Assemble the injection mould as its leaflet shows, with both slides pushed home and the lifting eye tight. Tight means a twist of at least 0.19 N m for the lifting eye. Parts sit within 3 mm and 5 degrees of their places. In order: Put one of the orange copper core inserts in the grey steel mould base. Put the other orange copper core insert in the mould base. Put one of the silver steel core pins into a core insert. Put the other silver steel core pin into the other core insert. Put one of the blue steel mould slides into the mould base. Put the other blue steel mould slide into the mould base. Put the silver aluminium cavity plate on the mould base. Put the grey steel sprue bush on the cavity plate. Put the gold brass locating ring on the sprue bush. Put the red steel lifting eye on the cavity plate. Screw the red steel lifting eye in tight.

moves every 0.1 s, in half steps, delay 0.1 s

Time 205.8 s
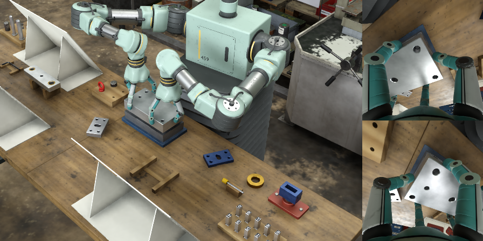C538 R463782644500600500573500431086t500472644i559518648m440519648e413720692 L494783616501600500573499432090t500532645i556479648m437475648e542742571

R504502502 L506500501
R504502502 L504500499
R504502502 L503500500m553512494
R504502502 L503500500i448510489
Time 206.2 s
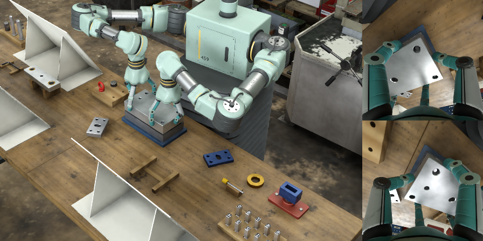C538 R464783644500600500573500431086t500472644i559518648m440519648e413721692 L494784616501600500573499432090t500532645i556479648m437475648e543743571

R504502502 L504500499i449509489
R504500502 L504500499i449509490
R504500502 L504500499
R504500502 L506500501
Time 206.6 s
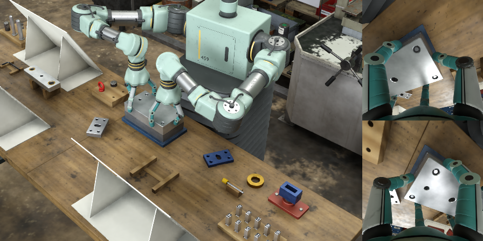C538 R464785644500600500573500431086t500472644i559517648m439518648e413722691 L494785616501600500573500432090t500531644i556479647m437475648e543744570

R504502502 L504502502i448510489
R502502503 L504504502
R502504503
hold
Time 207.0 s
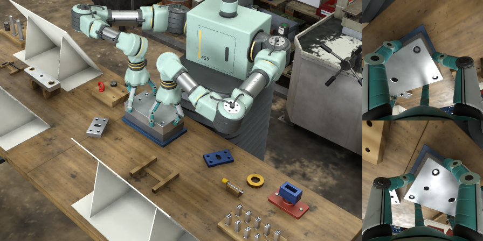C538 R464785644500600500573500431086t500472644i558517648m439518648e412722692 L494785616500600500573500432090t500532644i556480647m437475648e543744570

Lt500499500m552511495
hold
Lm553511494
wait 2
R502502503i477491499m524491500 L504508499i472507498m528509501
R501500504i500500501m500500501 L507506500t500499500i500500501m500500501
R499498506t500498500i501501500m499501500 L509504498t500502500i501499500m499499500
R498496507t500497500i502502500m498502500 L509502498t500503500i502498500m498498500
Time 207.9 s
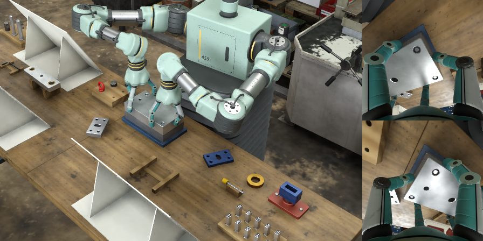C538 R464785645501600500573499431088t500472644i560517648m437518648e412723692 L494785616500600500573500432092t500532645i557479648m435475648e544745570

Rt500495500i502502500m498502500 Lt500505500i503498500m498498500
Rt500487502i506508501m494508501 Lt500513501i506493500m495493501
Rt500470503i510517500m493515500 Lt500530502i512486500m496490500
Rt500459502i508516499m495515499 L503496500t500538502i511485499m498490499
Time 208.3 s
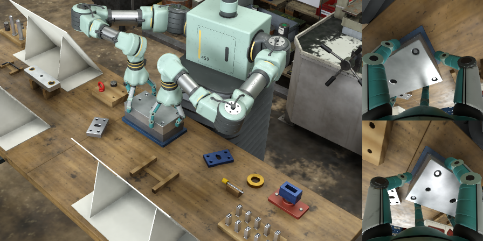C538 R463785645500600500573500431104t500461645i565523649m432524648e412722693 L495786616500600500573500432108t500542646i562474648m430469648e544745570

Rt500470501i504512498m498512498 Lt500528501i507489499m500493499
Rt500482499i501507499 Li502494499
Rt500492499m500504499 Lt500508499m500497499
Ri500503499 Lt500503499i499499500
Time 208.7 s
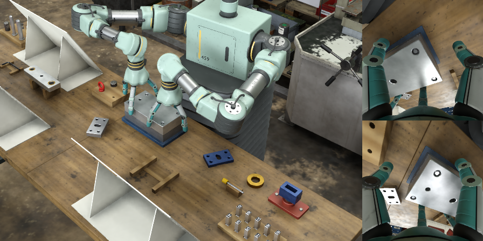C538 R463785645500600500573500432142t500424647i571539647m429539647e412722693 L495786616501600500573500432142t500576647i571460647m429460647e544745570

R503498500m500502500 Li498500500
L503498500i498501500
R504498499i499500500 L504498499
Ri498499500 Li499500500
Rm502499500
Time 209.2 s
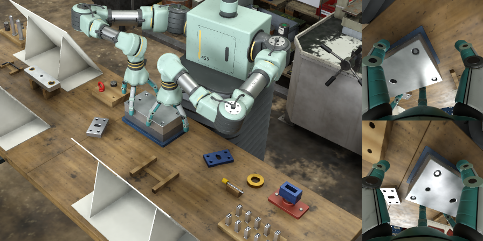C538 R463785645500600500573500432142t500421646i570541647m429541647e412722693 L495786616501600500573500432142t500578647i569461647m429459647e544745570

Rm503498500
hold
Lm502501500
hold
R503496500 L503496500m502501500
R503492500 L503492500
R503486500 L503486500
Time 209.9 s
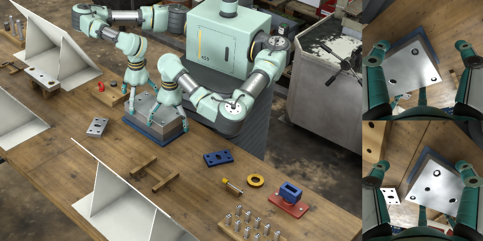C538 R463785645500600500573500432142t500421646i568540647m432539647e412722693 L495786616501600500573500432141t500578647i568461647m432460647e544745570

R503480500 L503480500
R503474500 L504474499
R503470500 L506470498
R500468503e502476506 L506466495
